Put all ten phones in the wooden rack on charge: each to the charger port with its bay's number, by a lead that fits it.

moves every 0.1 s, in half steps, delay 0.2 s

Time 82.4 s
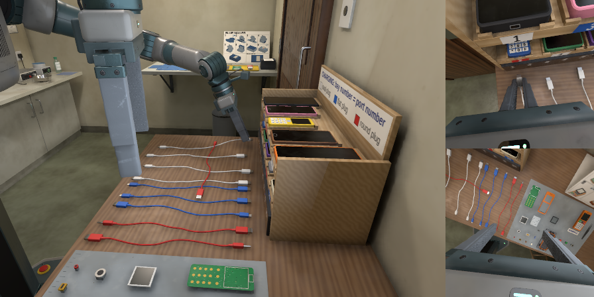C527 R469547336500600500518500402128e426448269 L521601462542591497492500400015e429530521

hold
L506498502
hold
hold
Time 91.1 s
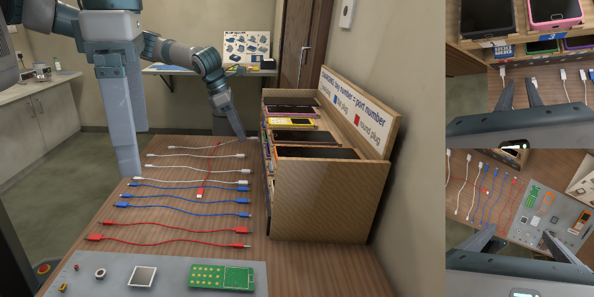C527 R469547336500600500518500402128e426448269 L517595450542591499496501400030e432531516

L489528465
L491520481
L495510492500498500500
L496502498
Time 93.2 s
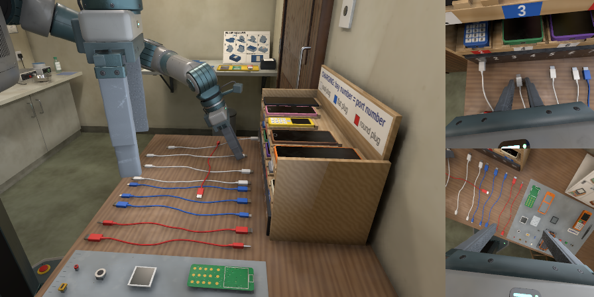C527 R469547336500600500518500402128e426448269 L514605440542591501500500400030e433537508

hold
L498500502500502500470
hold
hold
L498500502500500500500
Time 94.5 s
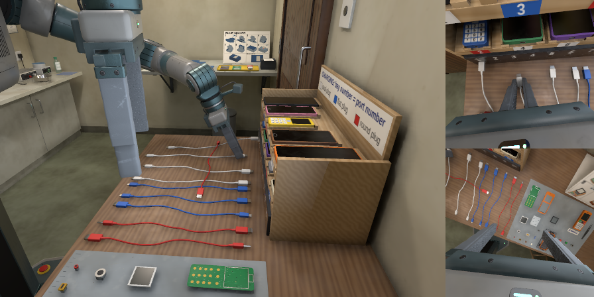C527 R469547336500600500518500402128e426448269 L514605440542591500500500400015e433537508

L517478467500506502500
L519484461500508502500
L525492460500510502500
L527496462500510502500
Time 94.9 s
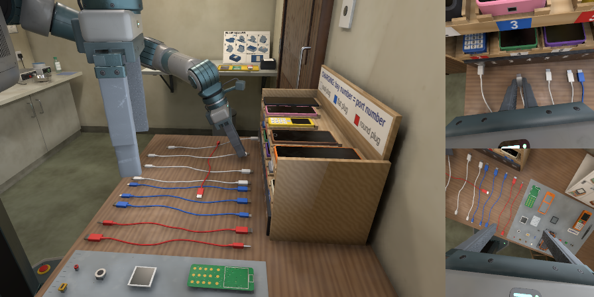C527 R469546336500600500518500402128e426448269 L516602437542591500499501400015e436535505

L526496472500508502500
L521496484
L515496493
hold
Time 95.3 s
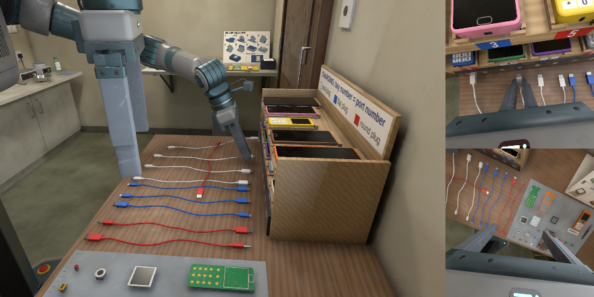C527 R469547336500600500518500402128e426448269 L520602431540592498494501400015e439533499

hold
hold
hold
hold
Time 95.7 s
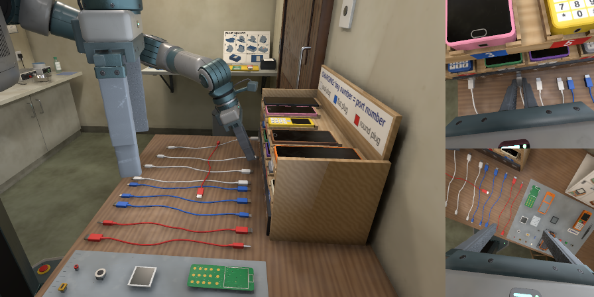C527 R469547336500600500518500402128e426448269 L522601430540592498493500400015e440533497

L498496502
L498494502
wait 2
L500496502
hold
L502498502
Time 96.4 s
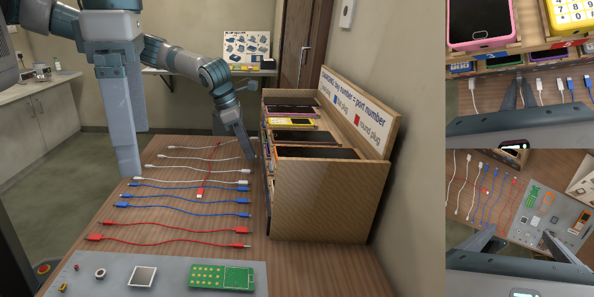C527 R469547336500600500518500402128e426448269 L522601430540592498493501400015e440533497

L502498500
hold
L502496500
hold
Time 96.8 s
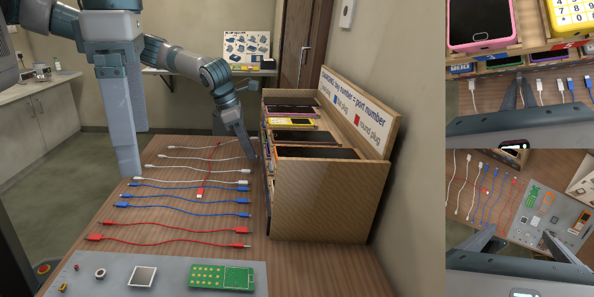C527 R469547336500600500518500402128e426448269 L523601430540592498493501400015e440533497

L502496502
L502496502
L504496502
hold
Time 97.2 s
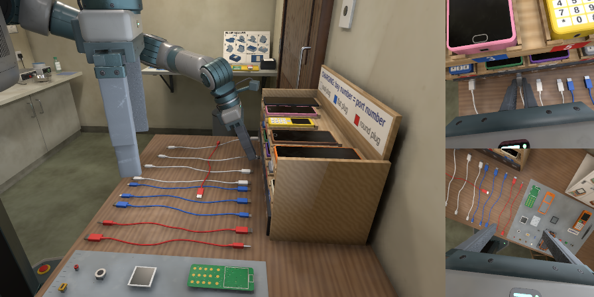C527 R469547336500600500518500402128e426448269 L523601430540592498493501400015e440533496

L504496502
L504496500
L506496500
L506496500
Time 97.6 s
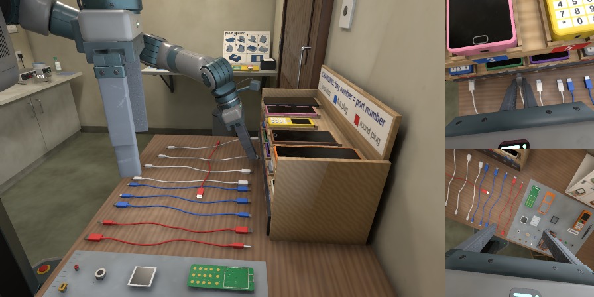C527 R469546336500600500518500402128e426448269 L523601430539592498493500400015e440532496

L508496501
hold
L508498501
L508498501
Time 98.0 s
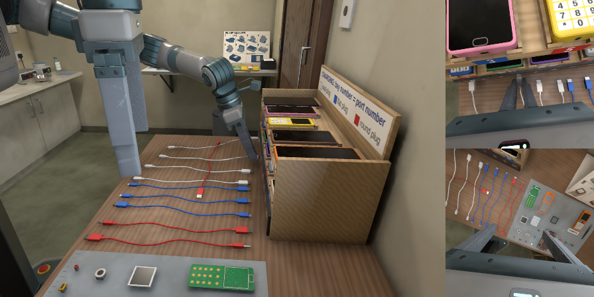C527 R469546336500600500518500402128e426448269 L524601430539592498493501400015e440532495

L510498501
hold
L508498501
hold
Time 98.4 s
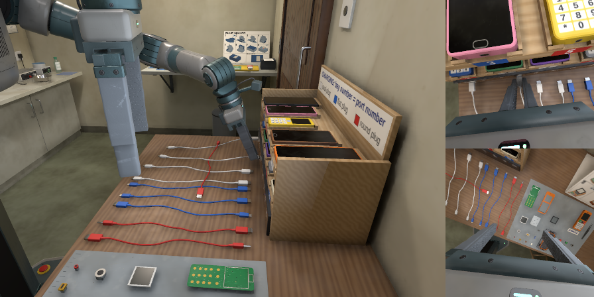C527 R469546336500600500518500402128e426448269 L524601430539592498493501400015e441532495

L506498500
L506498500
hold
L508498501
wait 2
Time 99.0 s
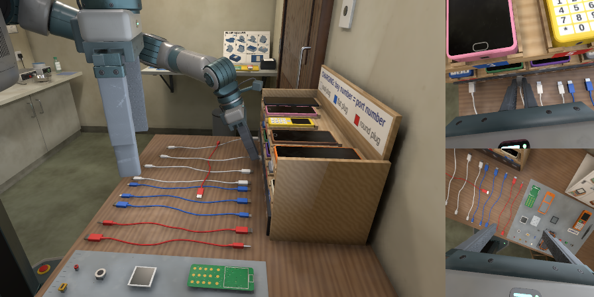C527 R469546336500600500518500402128e426448269 L525601430539592498493501400015e441532494

hold
L504498502
L502498502
L500498502
L498498502
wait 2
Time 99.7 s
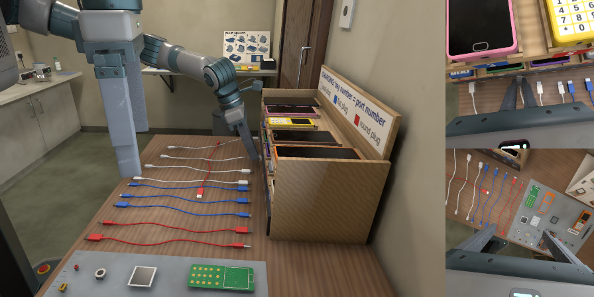C527 R469547336500600500518500402128e426448269 L525601430539592498493501400015e441532494

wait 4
L496498502
hold
hold
hold
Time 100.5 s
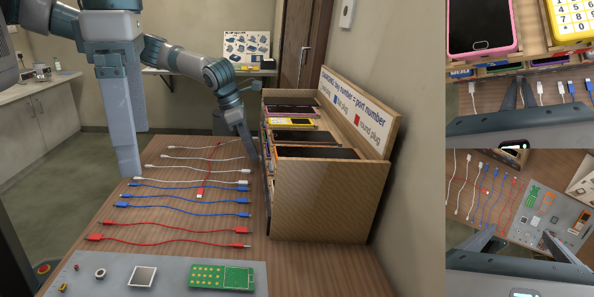C527 R469547336500600500518500402128e426448269 L525601430540592497493501400015e441532495

hold
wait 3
L494496502500500500515
hold
hold
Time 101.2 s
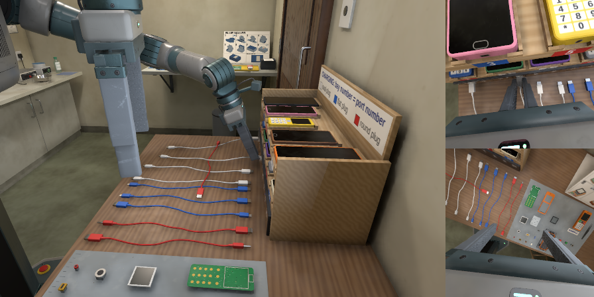C527 R469547336500600500518500402128e426448269 L525601430540591497493500400015e440533495

L498498502
hold
hold
hold
hold
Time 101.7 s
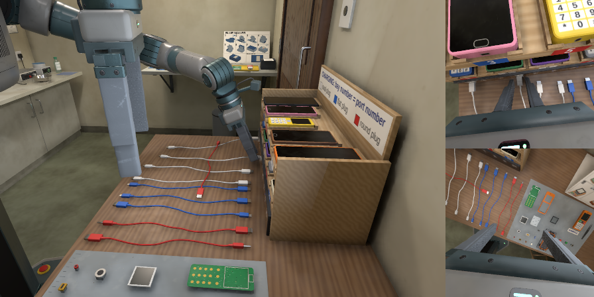C527 R469547336500600500518500402128e426448269 L524601430540592498493501400030e440533495

L492474501
L488454501500502500500
L480440499500512500500e504468524
L475444492498526500500
L467452487498538500500
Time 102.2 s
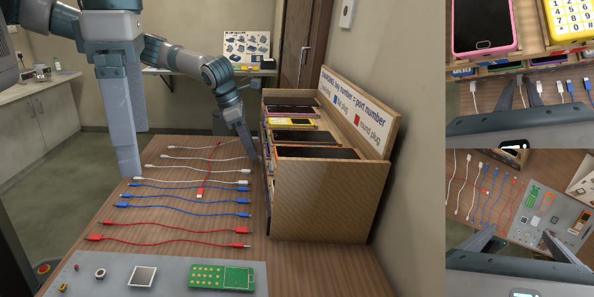C527 R469547336500600500518500402128e426448269 L524599430540592498492501400030e440532496

L463456481498546498500
L462462477500548498500
L460466473500550498500
L458472471500550500500
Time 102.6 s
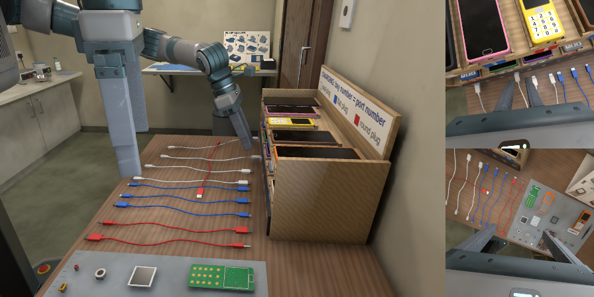C527 R469547336500600500518500402128e425448269 L520591428540591491476500403030e440527502

L456476469498550500500
L454482466498550500500
L454486466498550500500e497488514
L455490464498550500500
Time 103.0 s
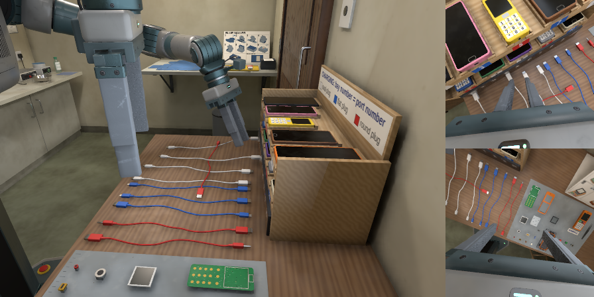C527 R469547336500600500518500402128e425448269 L514586423536591480451501413030e439525506

L457494465498550500500
L456500467500548500500
L457504465500550500500
L455508462500550500500
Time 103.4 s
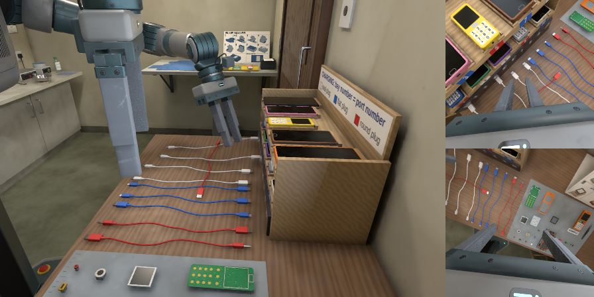C527 R469547336500600500518500402128e426448269 L507585418530591471430500429030e438524508

L455512459500550500500
L455516457498550500500
L455522455498550500500
L457528453498550500500
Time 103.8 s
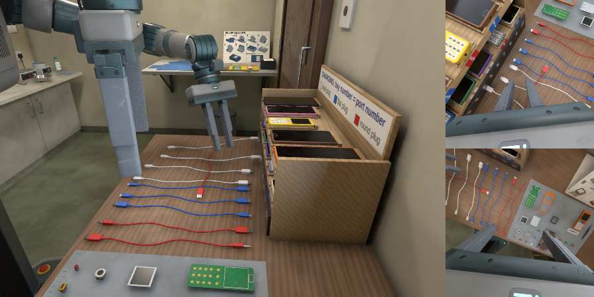C527 R469547336500600500518500402128e426448269 L501586412521591464414500450030e439524508

L457532453500548500500
L458536451500548500500
L458538447500548500500
L460542449500546500500e512518449
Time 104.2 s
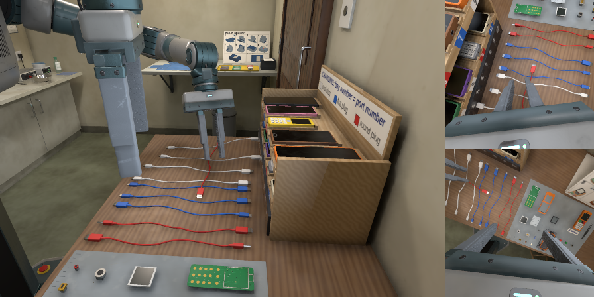C527 R469547336500600500518500402128e426448269 L494590405511591459403500475030e440527504

L462542451500542500500
L469536462500536500500
L474528470500528500500
L483516483
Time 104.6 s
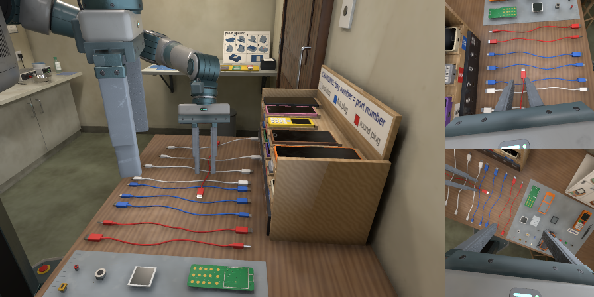C527 R469547336500600500518500402128e426448269 L488597397500591458400500499030e441530496

hold
hold
hold
hold
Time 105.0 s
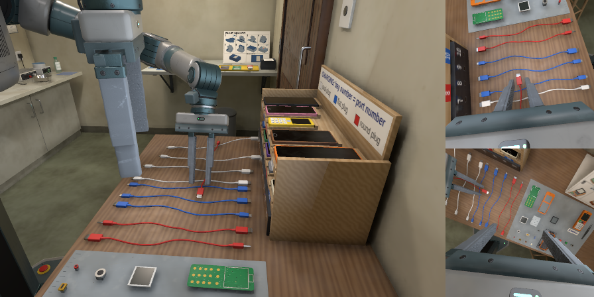C527 R469547336500600500518500402128e426448269 L485600393495591458401500512030e442532492

L498500500
L498502498
L500506498
L500510496
L500512496
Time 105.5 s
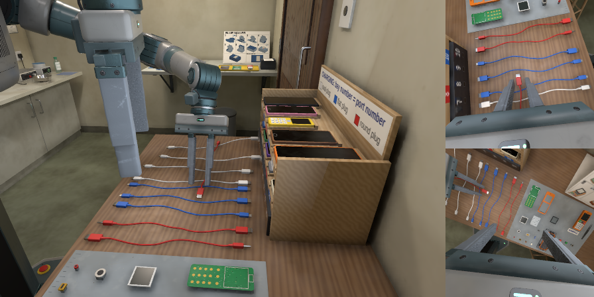C527 R469547336500600500518500402128e426448269 L485601392495591458401500512030e442532492

L498512496
L498512496
L498512498
L498510498
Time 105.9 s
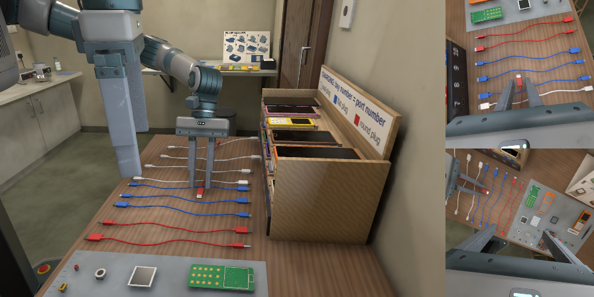C527 R469547336500600500518500402128e426448269 L485603392495591458401500512030e442533491

L498508500
L498506500
hold
L496502502
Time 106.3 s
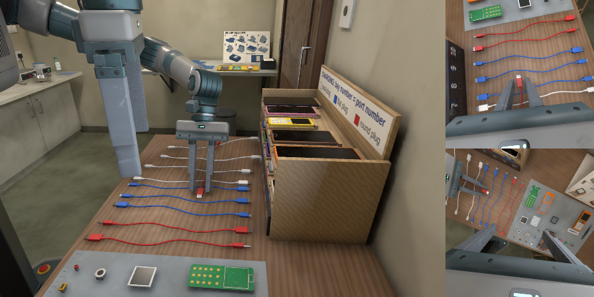C527 R469547336500600500518500402128e426448269 L485605391495591458401500512030e441534490

hold
L496500502
hold
hold
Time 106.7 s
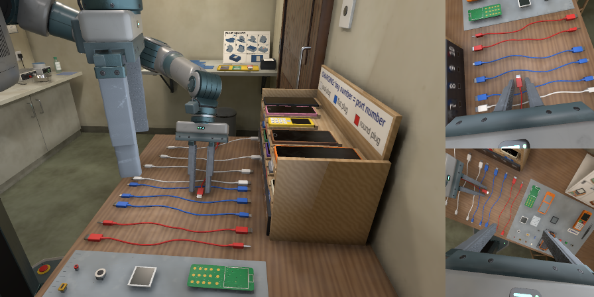C527 R469547336500600500518500402128e426448269 L485605391495591458401500512030e441534490

L498500502500500500470
hold
hold
hold
hold
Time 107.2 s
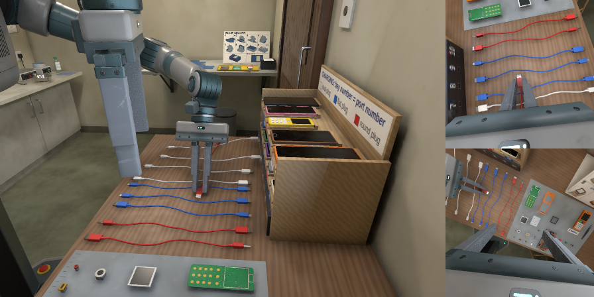C527 R469547336500600500518500402128e426448269 L485605391495591458401500512015e441534490

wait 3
L497486492
L496470480
L492450467
L489434461
L487424459
L487416459498498500500e522456478
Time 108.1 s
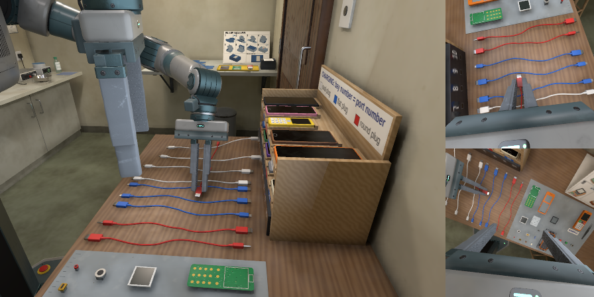C527 R469547336500600500518500402128e426448269 L485602389495591458401500512015e442533488

L491410461498496500500
L495406464
L493402463500494500500
L492402467
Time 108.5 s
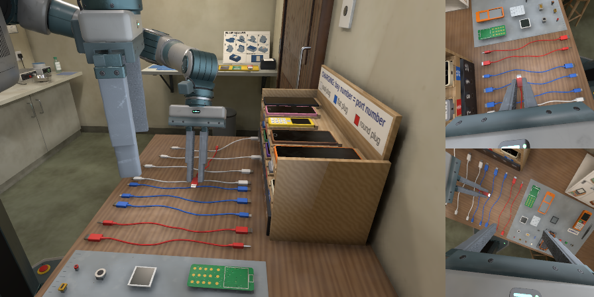C527 R469547336500600500518500402128e426448269 L483591382496591458401500511015e445527485

L492402469500494500500
L492402473500494500500
L491404481500494500500
L489404487500492500500e511442493
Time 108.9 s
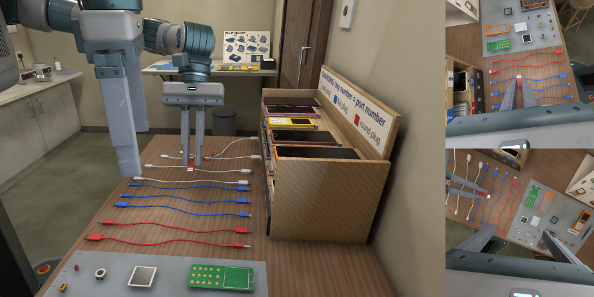C527 R469547336500600500518500402128e426448269 L483576377497591458400500508015e448519482

L488406497500484500500
L490404503500476500500
L489406509500470500500
L491406515500468500500
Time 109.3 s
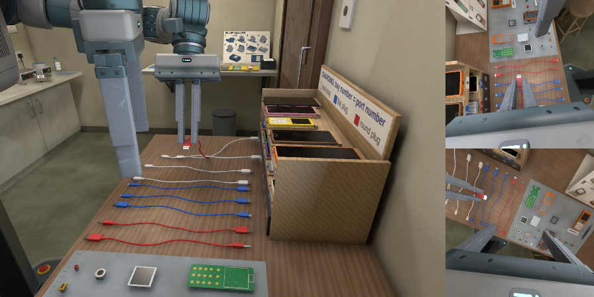C527 R469546336500600500518500402128e426447269 L482561374499591458400500503015e450510481

L488406521498468500500
L488408529500466500500
L487408539500466500500e495438534
L487408545500466500500
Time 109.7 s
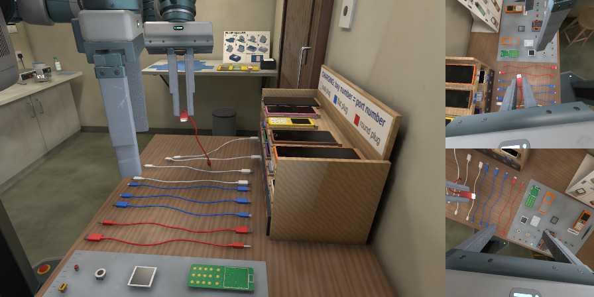C527 R469547336500600500518500402128e426447269 L481547376506591458401501487015e451501484

L484414547500468502500
L485420545500472502500
L485434539500476502500
L487448533500482500500
